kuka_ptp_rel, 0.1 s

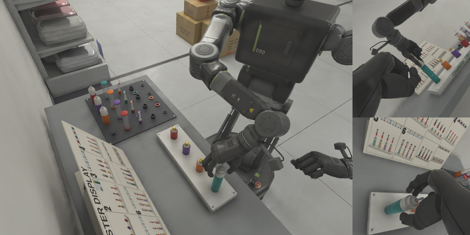R joints 86 -10 -90 60 51 -106 118, 538 65 136, 0 0 -100, 63 -78 0, 42, tips 15 18 125, 24 76 126, 6 75 125, -10 41 62, -21 38 57. L joints 13 82 -50 111 29 38 19, 388 250 117, 55 -57 -61, -25 58 -77, 0, tips 35 -65 102, 21 -42 64, 6 -40 64, -10 -38 59, -22 -37 55. Torso joints 277. Base. Camera 916 159 741, -57 -40 -72, -59 80 2

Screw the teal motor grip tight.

R: PTP_REL {A1 0.03, A2 1.02, A3 -0.23, A4 1.93, A5 -0.40, A6 1.03, A7 -1.55}
R: GRIP(42.7)
R: SET_ring({ring_x 0.0, ring_y 0.1, ring_z 1.2})
